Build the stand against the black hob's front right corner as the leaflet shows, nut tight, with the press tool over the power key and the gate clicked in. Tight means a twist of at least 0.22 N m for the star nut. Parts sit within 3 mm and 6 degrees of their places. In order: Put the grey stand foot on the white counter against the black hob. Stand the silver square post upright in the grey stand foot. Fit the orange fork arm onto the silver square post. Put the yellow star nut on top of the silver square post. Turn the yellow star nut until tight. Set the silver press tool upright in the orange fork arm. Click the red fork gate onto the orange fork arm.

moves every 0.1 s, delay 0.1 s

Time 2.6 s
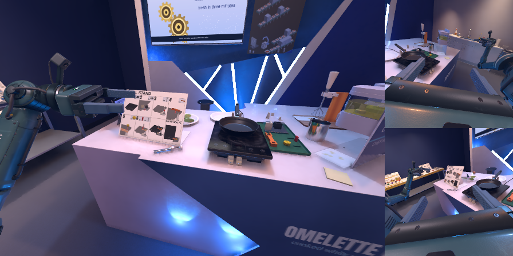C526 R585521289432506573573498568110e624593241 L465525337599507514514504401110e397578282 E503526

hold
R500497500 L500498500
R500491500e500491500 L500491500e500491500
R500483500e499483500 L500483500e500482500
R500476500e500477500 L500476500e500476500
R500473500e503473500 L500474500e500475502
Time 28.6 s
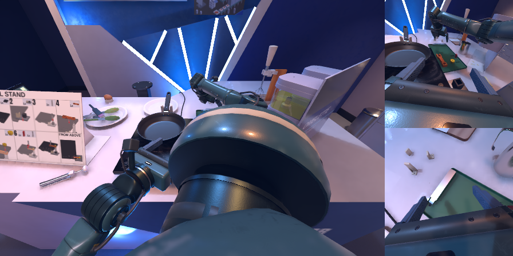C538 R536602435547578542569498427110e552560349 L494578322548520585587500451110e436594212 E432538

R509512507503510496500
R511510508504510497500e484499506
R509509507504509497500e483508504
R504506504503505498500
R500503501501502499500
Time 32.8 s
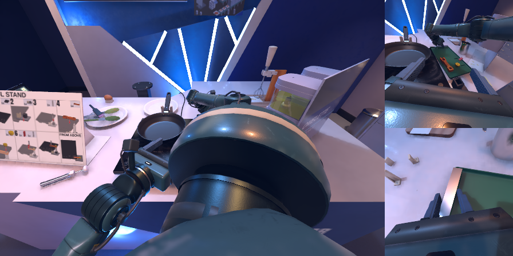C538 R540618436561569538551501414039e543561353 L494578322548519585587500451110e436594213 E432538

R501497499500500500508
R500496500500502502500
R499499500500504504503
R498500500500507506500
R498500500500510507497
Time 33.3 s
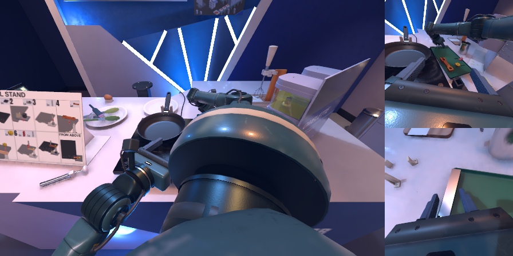C538 R541617435561570536549502413050e543560353 L494578322548520585587500451110e436594212 E432538

R497500500501513508500
R497502499501513508491
R497503499500512506500
R497504499500511505500
R497504500500508504500
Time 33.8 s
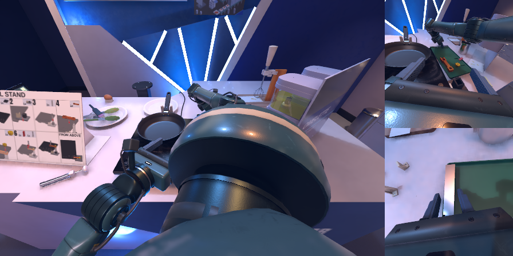C538 R539617435557579523527508404041e536563353 L494578322548520585587500451110e436594212 E432538

R499504500500504502500
hold
R500501500500501500503
hold
R500500500500500500496
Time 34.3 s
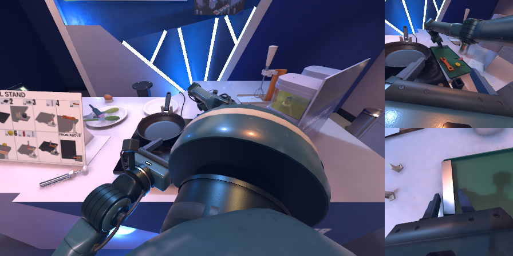C538 R539619435556581518519509402044e531564354 L494578322548520585587500451110e436594212 E432538

hold
hold
hold
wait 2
R500500500500500500460
hold
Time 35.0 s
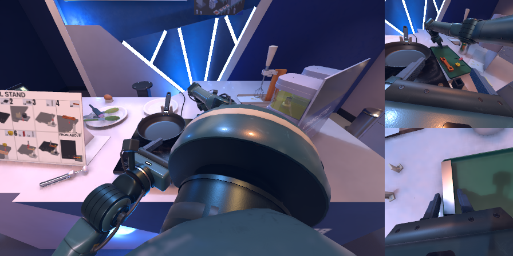C538 R539619435556581518519509402040e531564354 L494578322548520585587500451110e436594212 E432538

hold
hold
hold
hold
hold
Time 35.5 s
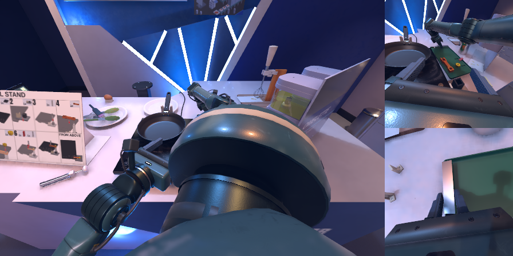C538 R539619435556581518517510402027e531564354 L494578322548520585587500451110e436594212 E432538

hold
R500502500499498500514
R500502500499498500507
hold
hold
R500498501
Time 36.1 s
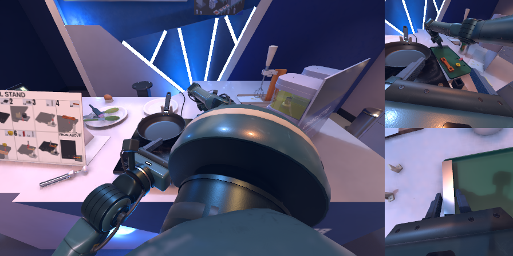C538 R539619435556581518519509402034e531565354 L494578322548520585587500451110e436594212 E432538

R500497501
R500497500
hold
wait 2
R500500500500500500466
hold
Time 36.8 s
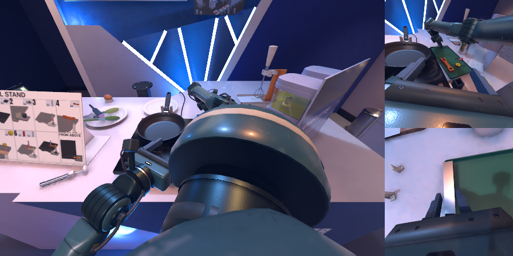C538 R539618435556581518519509402034e531564354 L494578322548520585587500451110e436594212 E432538

hold
hold
hold
hold
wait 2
R500491496e514491501
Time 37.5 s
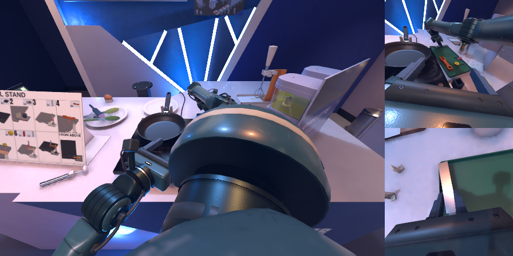C538 R539618435556581518519509402023e531564354 L494578322548520585587500451110e436594212 E432538

R500480492500500501500
R497470490501500502500
R491466490503499504500
R483464492505497506500
R475464493506495509500e515429499 Le500500500
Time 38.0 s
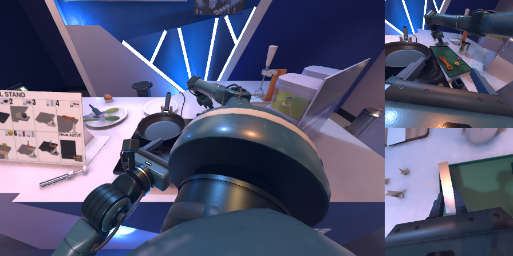C538 R537607431553583520519512403023e543554354 L494578322548520585587500451110e436594212 E432538

R468462492507494511500e507426495
R466455490510494514500e510434488
R461449490512493516500e514448483
R460446490512493517500e518465482
R459446491513492517500e518475483
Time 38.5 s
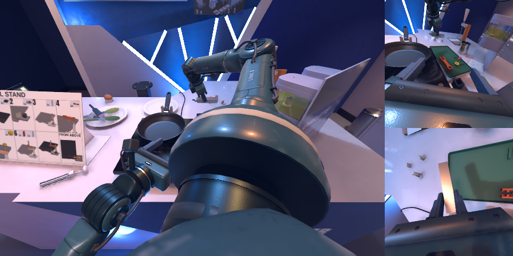C538 R520586427531587539525532409023e550521350 L494578322548520585587500451110e436594212 E432538

R458445491514492516500
R457446489514492516500
R455448486513492516500
R454452483512491516500
R451457479512489516500
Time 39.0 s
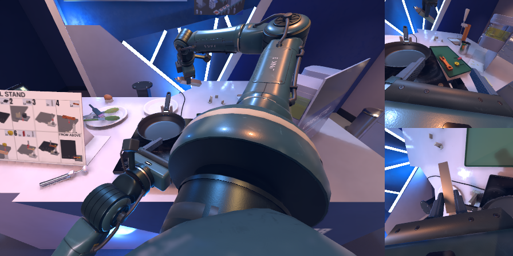C538 R498558421499579561523560423023e558511342 L494578322548520585587500451110e436593212 E432538

R450466473510489514500
R451483463504487512500
R455502454496486511500
R465513447486486511500
R475518443479486510500
